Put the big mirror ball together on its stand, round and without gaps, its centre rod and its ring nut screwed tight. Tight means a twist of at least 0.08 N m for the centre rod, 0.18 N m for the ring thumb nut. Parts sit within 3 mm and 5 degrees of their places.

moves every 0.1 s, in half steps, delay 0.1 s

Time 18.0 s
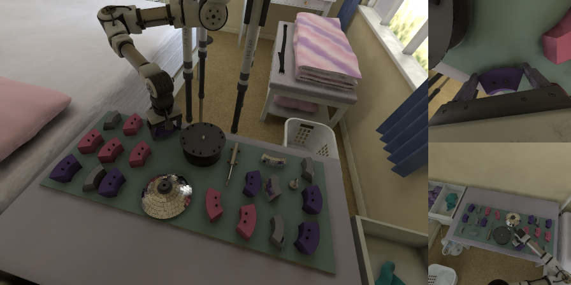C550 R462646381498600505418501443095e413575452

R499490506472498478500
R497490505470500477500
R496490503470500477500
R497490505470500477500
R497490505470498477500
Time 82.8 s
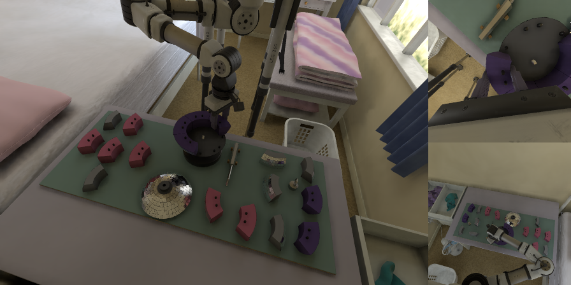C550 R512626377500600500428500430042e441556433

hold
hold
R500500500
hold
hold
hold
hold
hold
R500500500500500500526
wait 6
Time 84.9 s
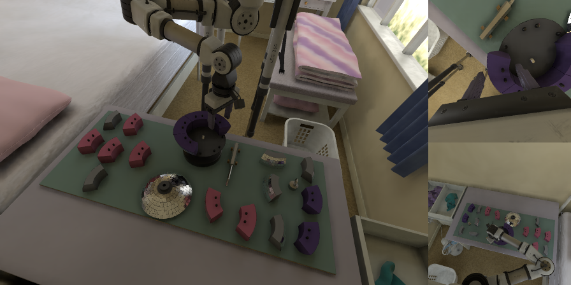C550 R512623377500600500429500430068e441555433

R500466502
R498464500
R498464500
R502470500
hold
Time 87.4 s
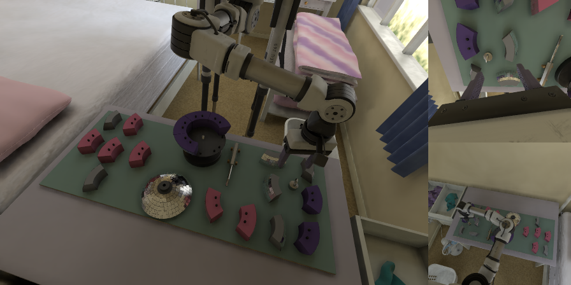C550 R568621331500600500400500502072e488552376

R574518435498528500500
R567528440498528500500
R557540450498524498500
R535546468498514498500
R514544486
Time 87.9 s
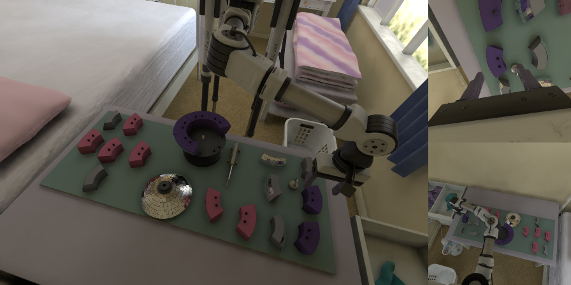C550 R585629316500600501403500525072e510557368

R502536498
R502528502500500500500
R502526502
R502528502
R500528502
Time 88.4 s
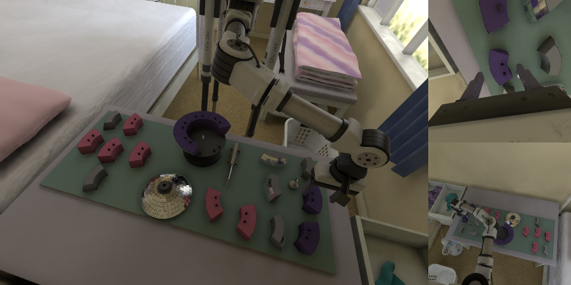C550 R586637315500600501403499526072e514562367

R500528500500500500497
R500530498
R500530498
R500526500
R500520502500500500497
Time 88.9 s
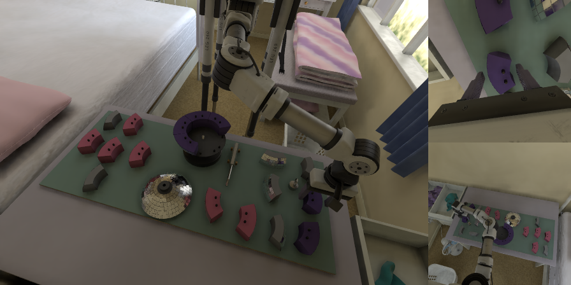C550 R586644315500600501403499526069e515566367

R500514502
R500510502500500500497
hold
R500502500500500500497
hold
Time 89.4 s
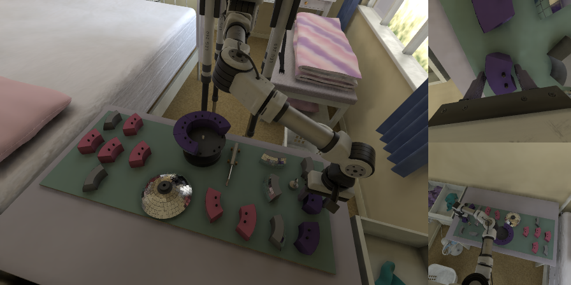C550 R586647316500600501403499526060e515568367

R500500500500500500497
hold
R500500500500500500497
hold
R500500500500500500497
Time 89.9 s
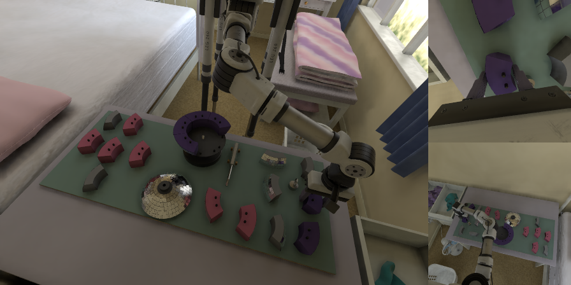C550 R586647316500600501403499526054e515568367

hold
R500500500500500500497
hold
R500500500500500500497
hold
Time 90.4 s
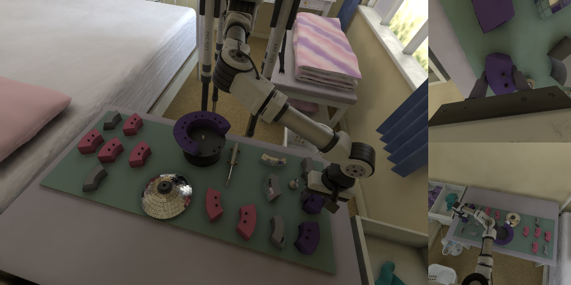C550 R586647316500600501403499526045e515568367

R500500500500500500497
hold
R500500500500500500497
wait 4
R500492502
R500484502
R500466502
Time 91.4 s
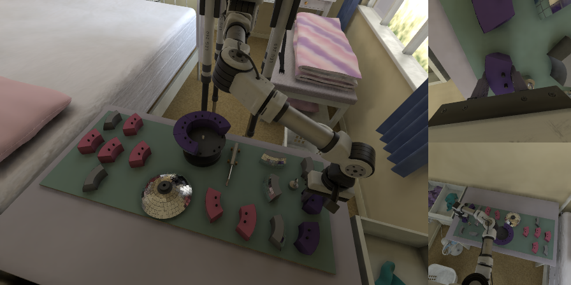C550 R586647316499600501403499526042e515568367

R498450502
R487430508
R471422519
R447434533
R428456544500500500500
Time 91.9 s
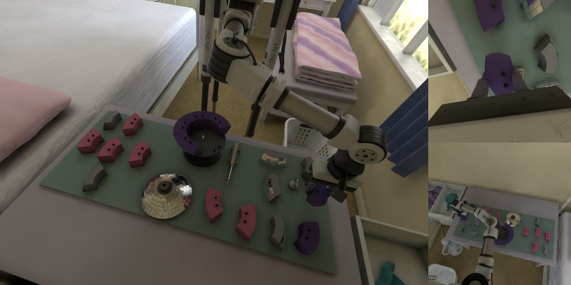C550 R584633318500600500403500526042e510560368

R419472550e406482532
R419476552
R420478554
R420476554
R418476554
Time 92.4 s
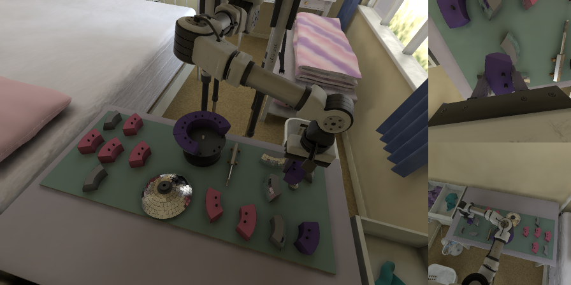C550 R565625330500600500403500526042e488554376

R418478554
R418480556
R418484556
R418494554
R419502548
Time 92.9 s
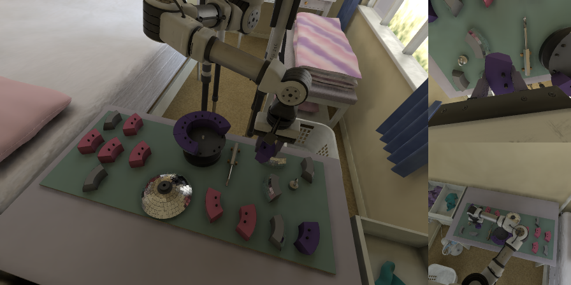C550 R544619344500600500403500526042e468548391

R416510546
R420514544
R435514537502502502500
R456510528
R472512515
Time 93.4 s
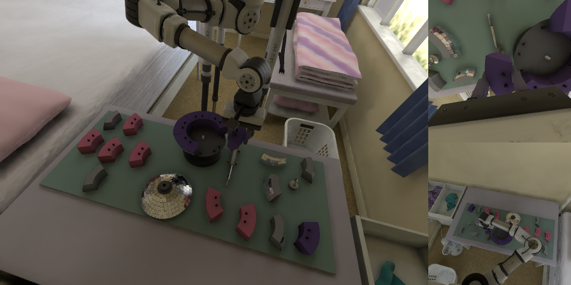C550 R524621355500600500403500526042e453548408

R477514508
R481516505
R483514505
R486510502
R488504502
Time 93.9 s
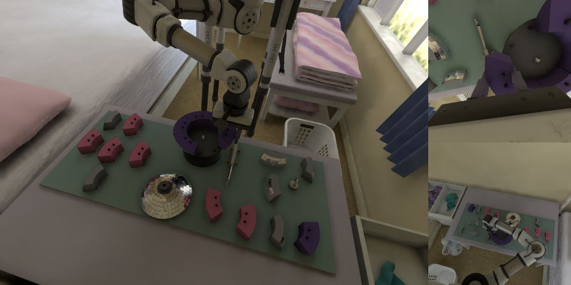C550 R518625358499600501404499527042e450549413

hold
R498500502
hold
hold
hold
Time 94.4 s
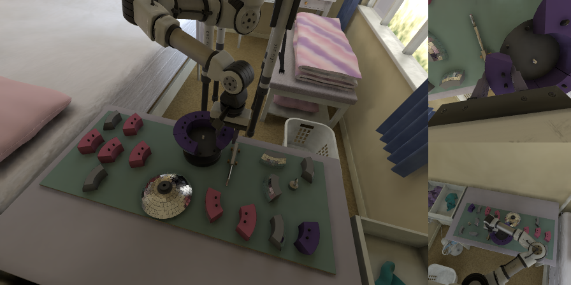C550 R517625358499600501404499526042e449549415

hold
R498500502500498498500
hold
R498500502
hold
R500502500
R500504500
R500506500
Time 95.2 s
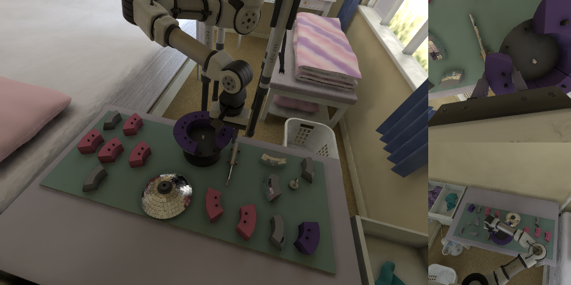C550 R517625359500600501403500526042e449549415

R500506500
R502504500
R502506502e502510498
R502508502
R500500500
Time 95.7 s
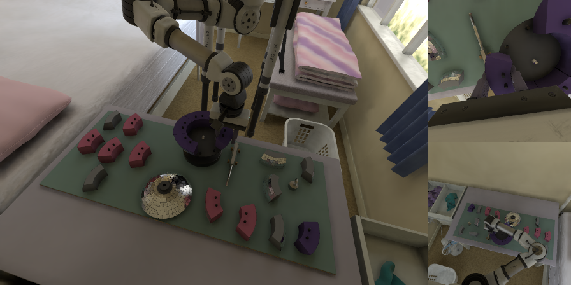C550 R517626359500600501403500526042e449550415

hold
hold
hold
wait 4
R498498500
hold
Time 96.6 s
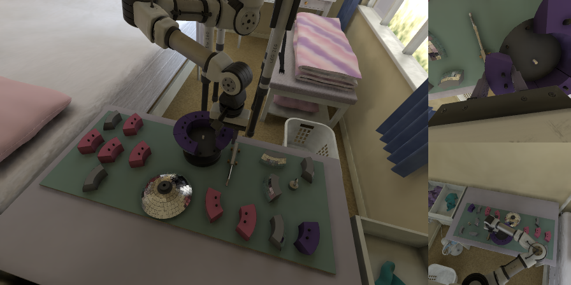C550 R517626359500600501403500526042e449551415

hold
R500502500
hold
R500504500
R500506500
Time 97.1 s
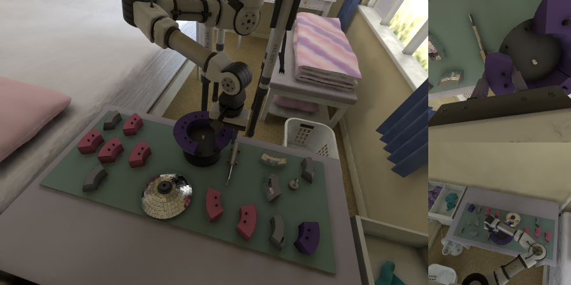C550 R517627359500600501403500526042e449551416

R500508500
R502506500500498500500
R502504500
R502504500
hold
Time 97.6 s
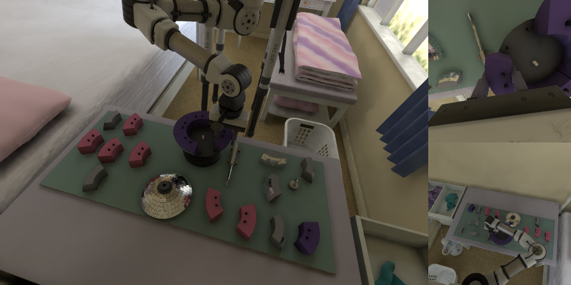C550 R516628359500600501403499525042e449551415

R500502500
R500502500
R500502502
R500502502
hold
hold
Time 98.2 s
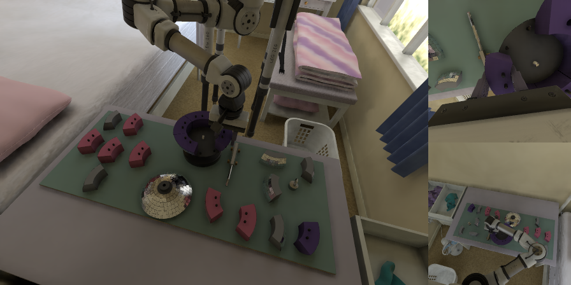C550 R516629359500600501403500525042e449551415

R500502500500500500526
hold
hold
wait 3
R500498500
R500490500
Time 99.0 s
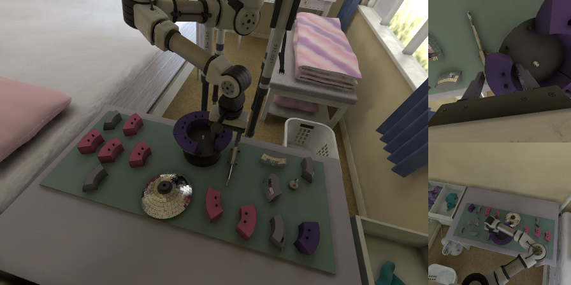C550 R516629359500600501403500525068e449552415

R500480500
R498472500
R498468500
R498466500
R500464500
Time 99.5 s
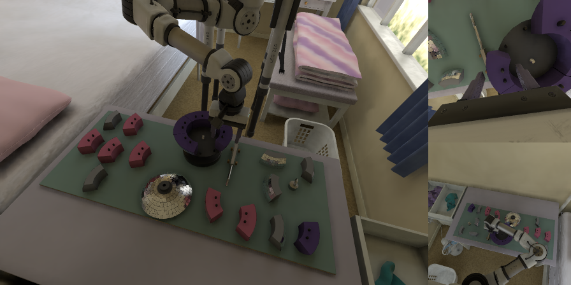C550 R516624359500600501403500525068e448549416

R500466500
R500472500
R500484500
hold
hold
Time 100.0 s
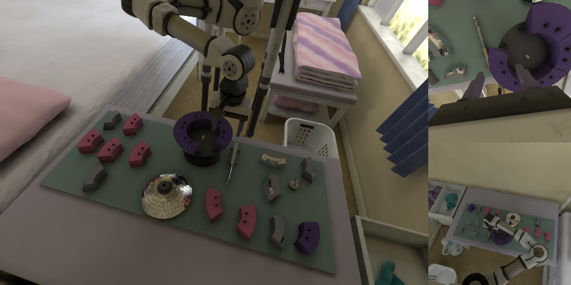C550 R516616359500600500403500525068e449545418

R515496483500502500503
R532492462500506500497
R549486441500508500500
R555486430500508500497
R561492425500508500497
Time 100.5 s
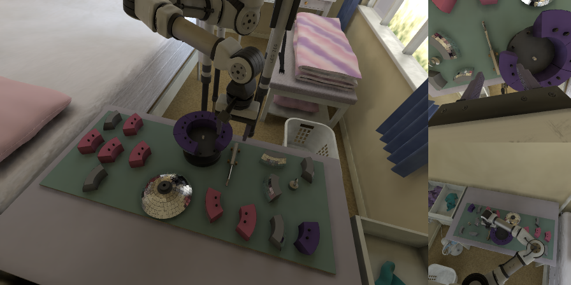C550 R522615352500600501404500528066e453544410

R563502425500508500500
R563510425500508498500
R562514423498508498500
R560516423498508500500
R561516425498508500500
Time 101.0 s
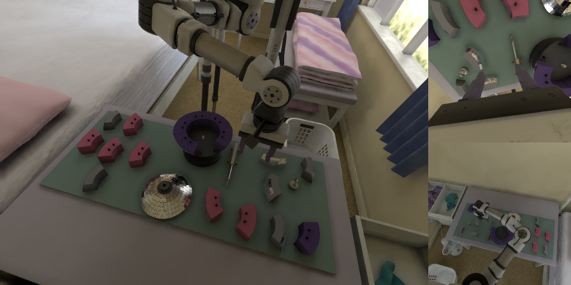C550 R537615333500600501406500535063e468546391

R561516427498508500500
R561518429498508500500
R563518427498508500500
R561520425498508500500
R560520423498508500500
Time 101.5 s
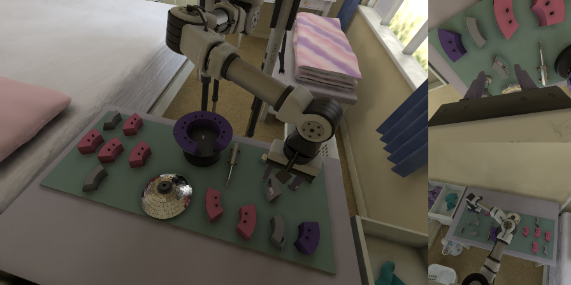C550 R552619315500600501409500541063e488551377

R559518425498506500500
R559518425498508498500
R557520426498508498500
R553528428498508500500
R547540440
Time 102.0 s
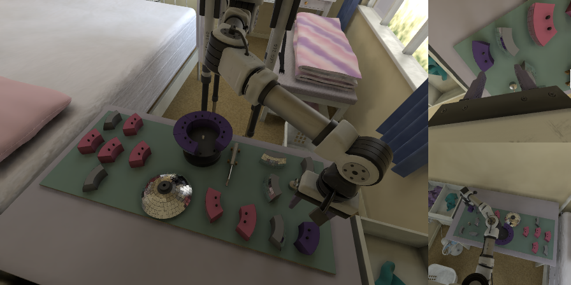C550 R567624296501600501412500547063e512557367

R528546463498502500500
R510544484
R497536496
R498530498
R500528500
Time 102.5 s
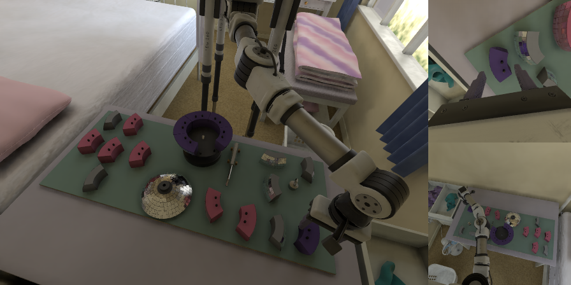C550 R574634288500600500413500549063e529565366

R500528500
R500528500
R500528500500502500503
R502528500
R502528500500500500497
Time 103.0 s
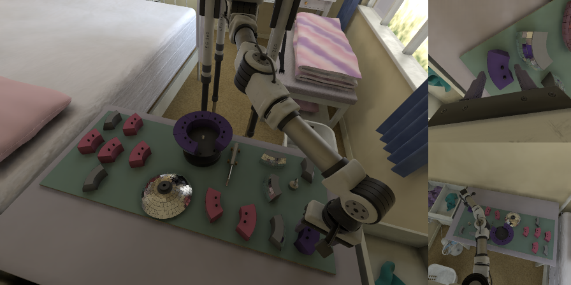C550 R574641288500600500413500550063e530569366

R500524500
R500520500500500500497
R500514498500500500497
R500510498
hold
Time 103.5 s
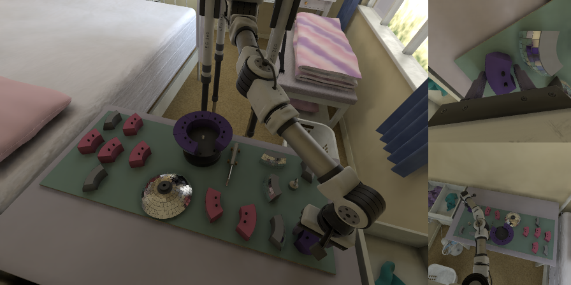C550 R574647288500600500413500550060e532572366

hold
hold
R500500500500500500497
hold
R500500500500500500497
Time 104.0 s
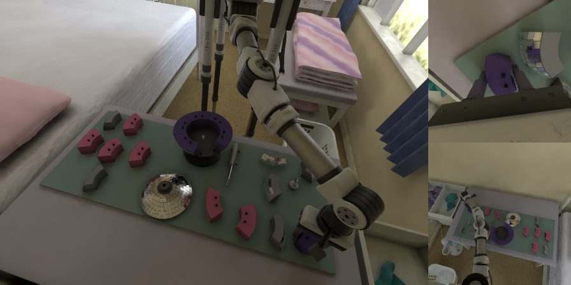C550 R574647288500600500413500550054e532572366

hold
R500500500500500500497
hold
R500500500500500500497
hold
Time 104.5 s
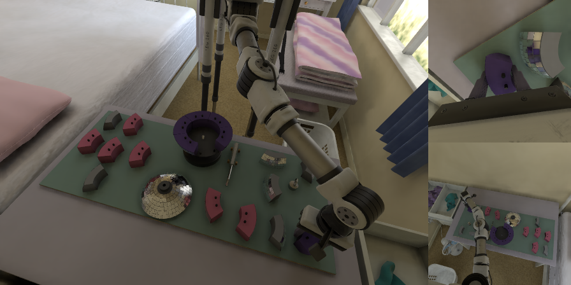C550 R574647288500600500413500550048e532572366

R500500500500500500497
hold
R500500500500500500497
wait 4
R500490500
R500480500
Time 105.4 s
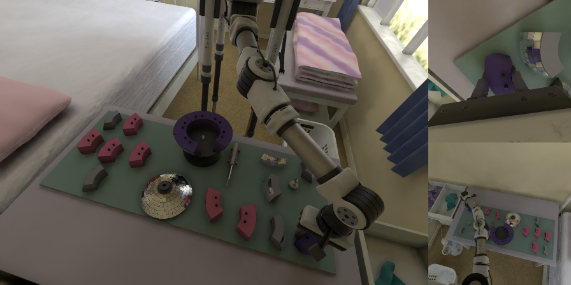C550 R574647288500600500413500550042e532572366

R498462498
R496448499
R490428504500502500500
R482418513500504500500
R460430531500512500500
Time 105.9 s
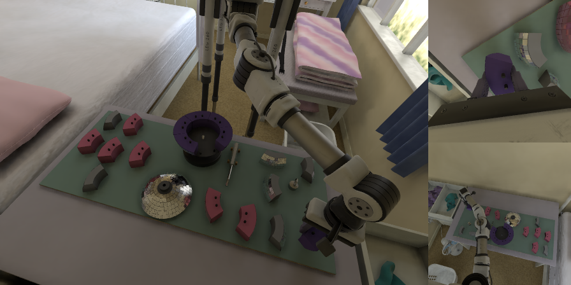C550 R573635288500600500414500550042e529567366

R441450546502522500500
R428464552502526500500
R424468553502526500500
R424470553502526500500
R424472553502526500500
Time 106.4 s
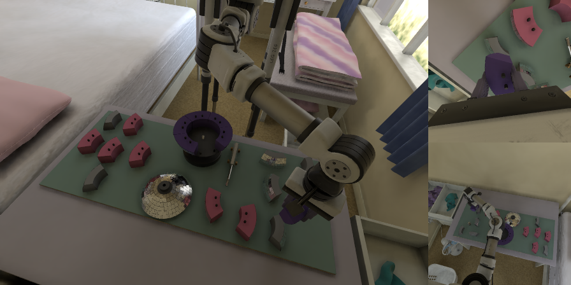C550 R557623300500600500424500565042e504556370

R424472555500526500500
R422472557500526500500
R422472555502526500500
R422472555502526500500
R422472553502526500500
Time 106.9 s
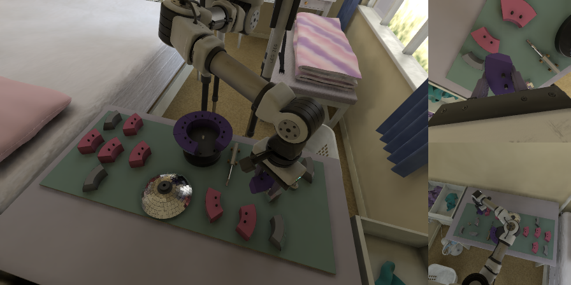C550 R538616314500600500441500581042e481548381

R420474554502526500500e429482560
R420480556502526500500
R418488558502526500500
R419494562502526500500
R423502561502526500500
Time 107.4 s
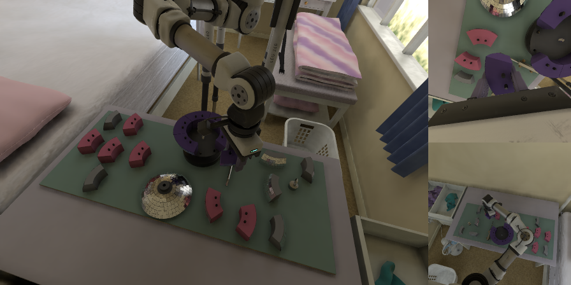C550 R517611328500600500461500592042e463543397

R434526553500522500500
R446548541500516500500
R468556526
R486546512502504500500
R494530511
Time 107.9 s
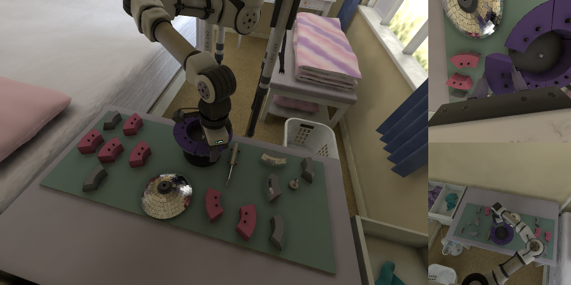C550 R504619338501600500474500597042e452544411

R495518517500500500500
R495510521
R497506521
R497504517
R498504512
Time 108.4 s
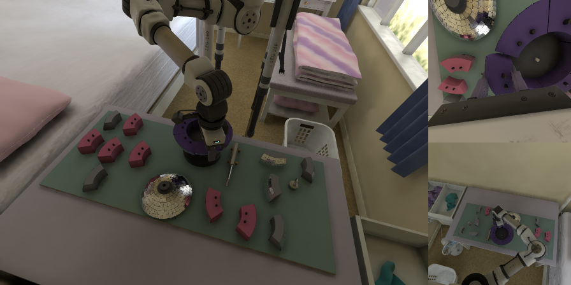C550 R503623343501600500474500597042e450545414

R497506509
R497506507
R499506504
R498504502
R500504500
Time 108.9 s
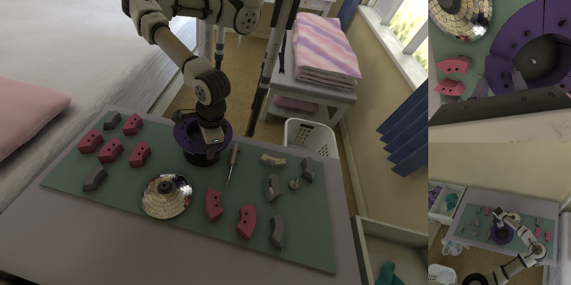C550 R503625345501600500474500597042e450546415

R500504500
hold
hold
R500500500
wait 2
R500500502
R501502504
hold
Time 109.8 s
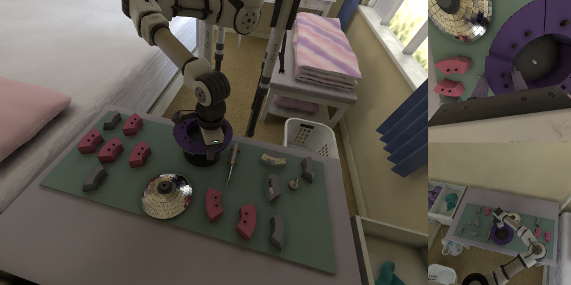C550 R503625345501600500474500597042e449546415

R500502502
R500502500
R500506500
hold
R500504500
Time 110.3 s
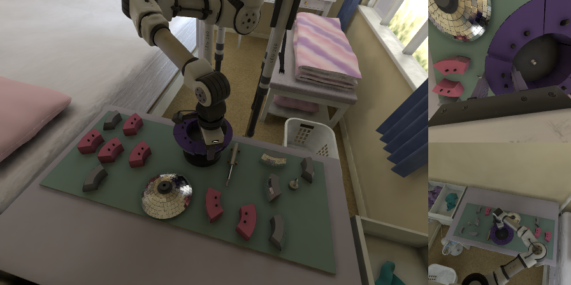C550 R503626345501600500474500597042e449546415

R500504498
hold
R500504500
R500506500
R500508500
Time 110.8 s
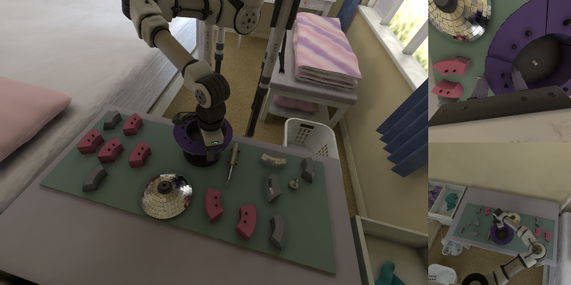C550 R503627345501600500474500597042e449547415

R500506500
R500504498
R500504498
R500504498
R500504500
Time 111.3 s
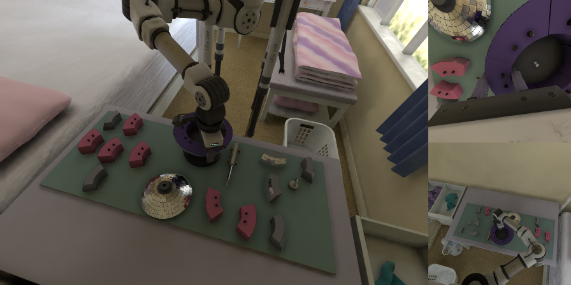C550 R503629345501600501474500597042e449548415

hold
hold
hold
hold
R500500500
hold
hold
hold
R500500500500500500526
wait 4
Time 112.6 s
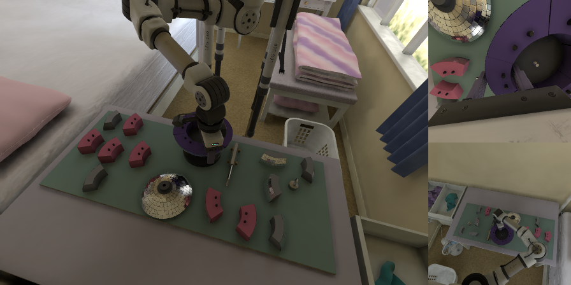C550 R503629345501600500474500597062e449548415

hold
R500498500
R500492500
R500484500
R500476502
R502470502
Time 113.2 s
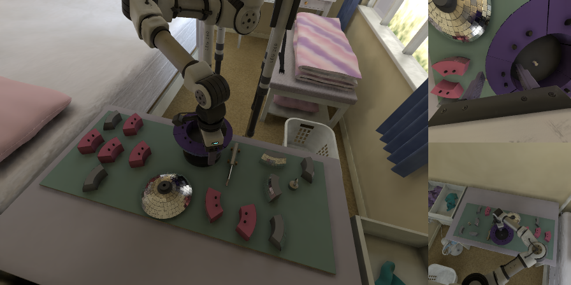C550 R503627345501600500474500597068e449547415

R502464500
R500462500
R500464500
R500472500
R500484500
